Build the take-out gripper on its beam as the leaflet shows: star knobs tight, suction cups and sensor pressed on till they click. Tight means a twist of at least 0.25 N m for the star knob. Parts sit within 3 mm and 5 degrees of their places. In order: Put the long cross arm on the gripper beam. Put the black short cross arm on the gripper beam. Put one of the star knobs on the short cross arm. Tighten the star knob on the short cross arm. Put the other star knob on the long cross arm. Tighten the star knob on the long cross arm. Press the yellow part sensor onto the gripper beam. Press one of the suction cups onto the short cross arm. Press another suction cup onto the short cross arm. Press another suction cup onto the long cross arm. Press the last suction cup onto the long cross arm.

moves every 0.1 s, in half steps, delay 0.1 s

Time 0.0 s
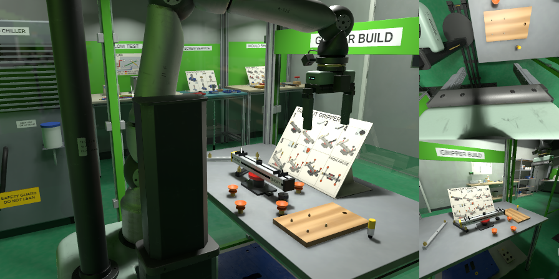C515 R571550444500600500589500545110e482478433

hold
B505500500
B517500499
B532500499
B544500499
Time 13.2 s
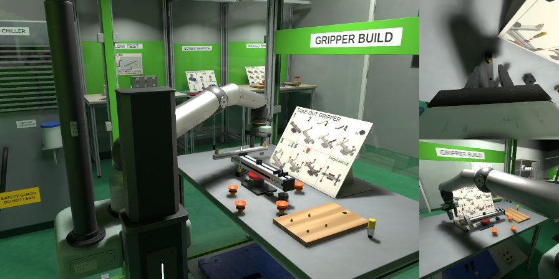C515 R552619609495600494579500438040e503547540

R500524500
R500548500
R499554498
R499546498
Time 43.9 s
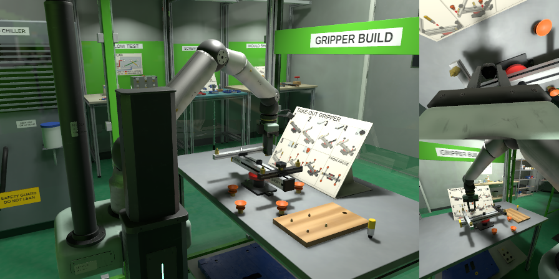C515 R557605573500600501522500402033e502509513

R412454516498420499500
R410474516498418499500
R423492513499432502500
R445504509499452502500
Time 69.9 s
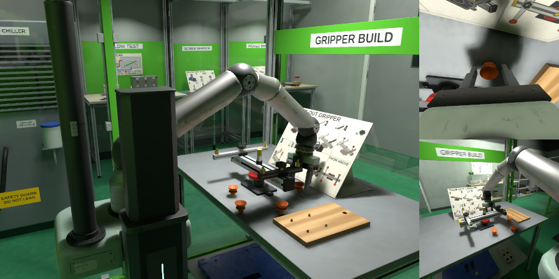C515 R582631537487598489566500425041e524526502

R500500500500500500490
R500500500500500500490
R500500500500500500490
R500500500500500500490
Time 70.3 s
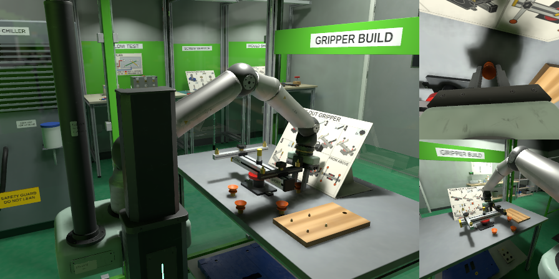C515 R582630537487598489566500425030e524526502

R500500500500500500490
R500500500500500500490
R500500500500500500490
R500500500500500500490
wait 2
R490482512
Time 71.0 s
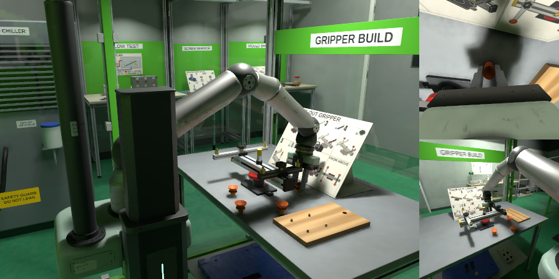C515 R582630537487598489566500425025e524526502

R481456524
R482422520
R491396508
R496382499
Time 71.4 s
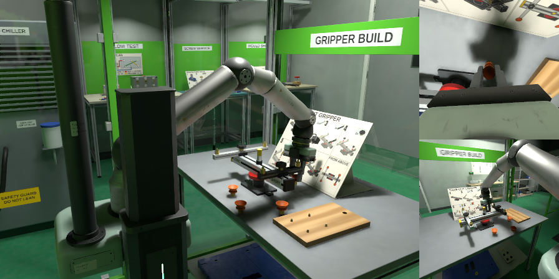C515 R579621540487599489566500425025e520521503

R498380491
R499390475
R496412455
R496458443e484466462
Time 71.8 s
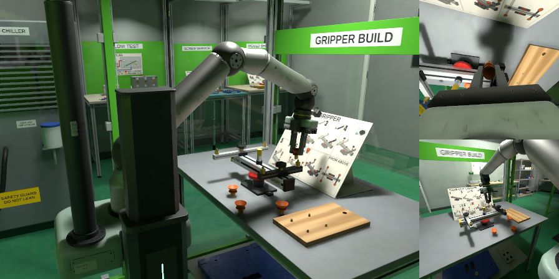C515 R578595538487599489566500425025e513510499

R496502443e493480465
R497514466
hold
R500500500
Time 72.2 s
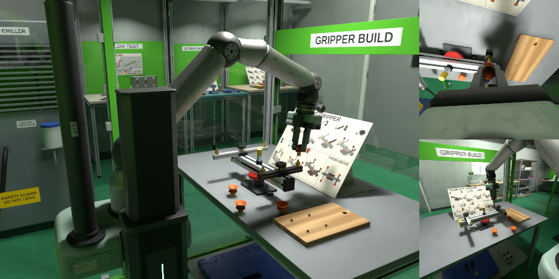C515 R577591527487599489566500425025e510505492

hold
R500502500
R498510499
R499518498
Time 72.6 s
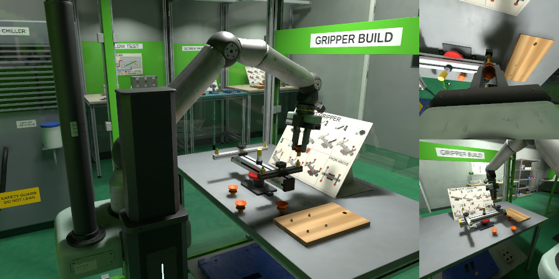C515 R577591527487599489566500425025e510505492

R499522498
R500524500
R500522500
R501524498
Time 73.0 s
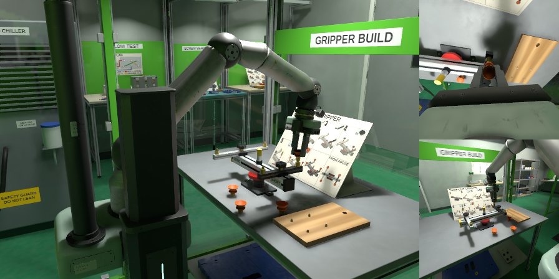C515 R577595527487599489566500425026e511505492

R499532498500500500490
R499536498498500499490
R499530498498500499490
R499530498499498502490
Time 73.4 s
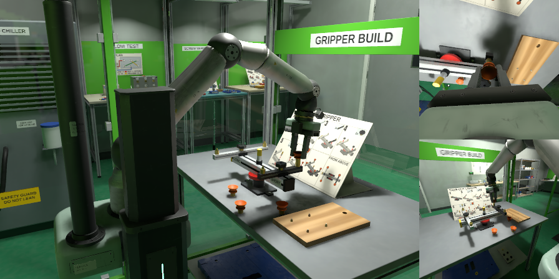C515 R577597527488599489566500425034e511506493

R499530498499498502490
R499530498499500502490
R499530498499500502490
R499530498498500501490
hold
